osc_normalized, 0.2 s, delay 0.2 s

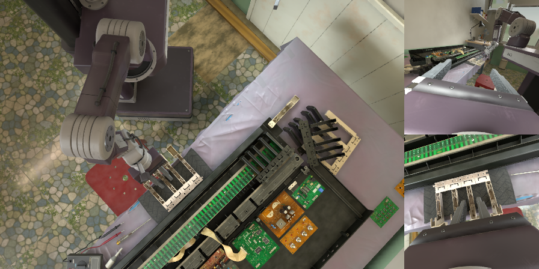R 146 -544 24, 40 -41 -82, -71 -70 0, 29. L 437 36 218, -31 -95 -7, -94 32 -9, 110. Camera 264 -521 1098, 1 13 -99, 100 3 1

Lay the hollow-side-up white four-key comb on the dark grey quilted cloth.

[-0.037, 0.040, 0.206, 0.000, 0.002, 0.016, -0.25, 0.000, -0.003, 0.000, 0.000, 0.000, 0.000, -1.00]
